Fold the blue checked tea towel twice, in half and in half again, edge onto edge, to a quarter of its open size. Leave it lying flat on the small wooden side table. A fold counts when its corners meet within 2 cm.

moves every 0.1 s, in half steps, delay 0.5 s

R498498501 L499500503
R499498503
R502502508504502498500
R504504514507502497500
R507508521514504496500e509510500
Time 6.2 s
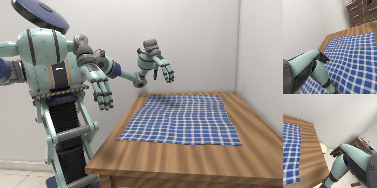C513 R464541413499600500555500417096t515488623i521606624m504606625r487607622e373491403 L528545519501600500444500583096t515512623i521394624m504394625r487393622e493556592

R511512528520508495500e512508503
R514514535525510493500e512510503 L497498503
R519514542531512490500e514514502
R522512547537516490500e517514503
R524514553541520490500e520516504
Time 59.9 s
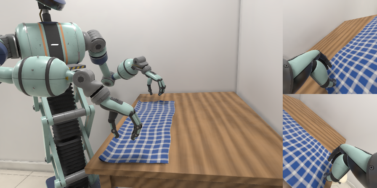C513 R484565398499600500600501497039t515520624i521574626m504574625r488574621e378504403 L518569534499600491413503550039t515481624i521426626m504426625r488425622e436551599

L484512508489506501500
L491506504496504500500
hold
hold
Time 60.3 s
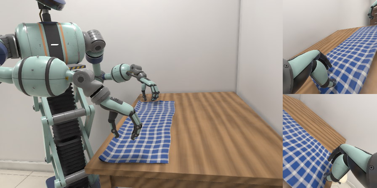C513 R484565398499600500600501497039t515520624i521574626m504574625r488574621e378504403 L509576535498597475420513558039t515481624i521426626m504426625r488425622e418547601

hold
L499500503
L499504503
L499506503
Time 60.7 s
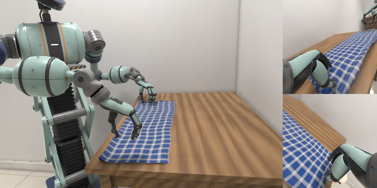C513 R484565398499600500600501497039t515520624i521574626m504574625r488574621e378504403 L504579536497594466424520562039t515481624i521426626m504426625r488425622e413545601

L499506503
hold
L497504503
hold
L497502503
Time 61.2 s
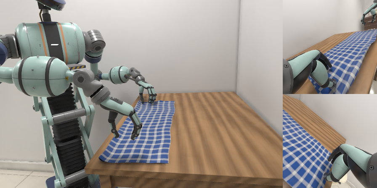C513 R484565398499600500600501497039t515520624i521574626m504574625r488574621e378504403 L505580536497594467424520562039t515481624i521426626m504426625r488425622e413545601

L499498503
hold
hold
hold
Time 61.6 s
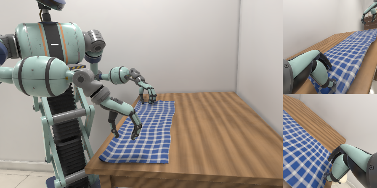C513 R484565398499600500600501497039t515520624i521574626m504574625r488574621e378504403 L505581536497594467424520562039t515480624i521426626m504426625r488425622e413546601

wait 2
L498502501
L496504502
L495502504
L492502506
L490502507
L485500507498500501500
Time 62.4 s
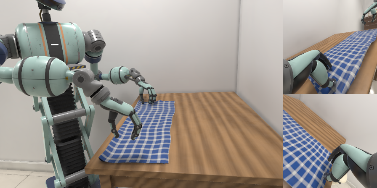C513 R484565398499600500600501497039t515520624i521574626m504574625r488574621e378504403 L505581536497594467424520562039t515480624i521426626m504426625r488425622e413546601

L484500508t500503501
L484500509
L486502509
L490502507t499503500
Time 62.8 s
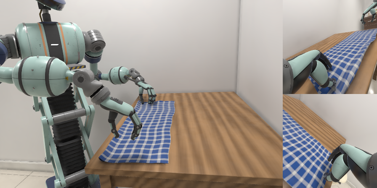C513 R484565398499600500600501497039t515520624i521574626m504574625r488574621e378504403 L504581536497594467424520562038t515479624i521426626m504426625r488425622e412545601

L494502505
hold
Lt499504500
hold
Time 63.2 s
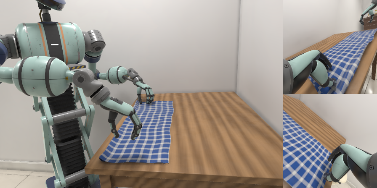C513 R484565398499600500600501497039t515520624i521574626m504574625r488574621e378504403 L501581537497594466424520562038t515479625i521426626m504426625r488425622e409544601

hold
L499500503t498504500
L497498503
L495498504
L494498505t499503500
L489500505
L485500507
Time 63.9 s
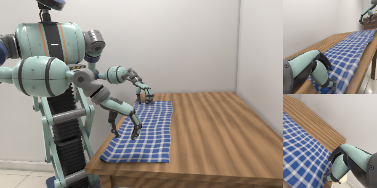C513 R484565398499600500600501497039t515520624i521574626m504574625r488574621e378504403 L500581538497594466424520562038t515480624i521426626m504426625r488425622e407543601

L486500509t501499501
L486500509
Lt501498500
hold
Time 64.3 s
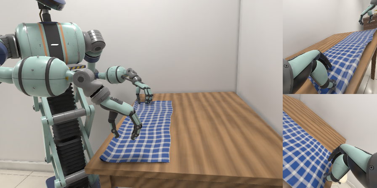C513 R484565398499600500600501497039t515520624i521574626m504574625r488574621e378504403 L499581538497594466424520562042t514483624i521426626m504426625r488425622e407543602

hold
hold
L499494503498496501500t500501500i500498500m500498500r500499500
L502490504499490503500t500505500i500495500m500495500r500495500
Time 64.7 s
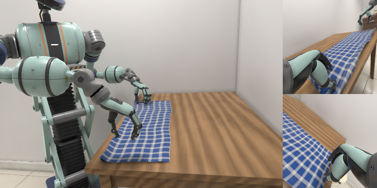C513 R484565398499600500600501497039t515520624i521574626m504574625r488574621e378504403 L496581539497594466424520562040t515482625i521426626m504426625r488425622e404541601

L505486506497486503500t500508500i500491500m500492500r500492500
L510482508498482505500t500511500i500490500m500490500r500490500
L518484511496478506500t500511500i500489500m500489500r500489500
L526486514494474507500
L533490518495472509500
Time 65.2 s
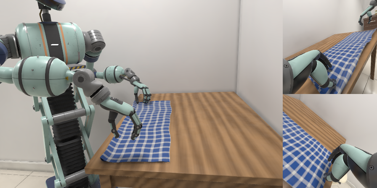C513 R484565398499600500600501497039t515520624i521574626m504574625r488574621e378504403 L496580539497594466422520560041t515481624i521425626m504425625r488425622e403541601

L533496520495472509500
L531502519493472510500
L525506517493474510500
L519506513497478508500
